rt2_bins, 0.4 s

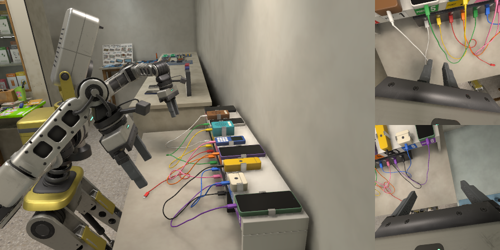R 325 -418 285, 42 -1 -91, -5 -100 -1, 110. L 425 187 205, 23 -12 -97, -46 -89 0, 26. Base. Camera 393 -988 610, 7 93 -37, 99 -10 -6

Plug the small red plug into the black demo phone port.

0 128 128 128 128 128 128 0 95 79 117 127 127 72 195 128 128 128
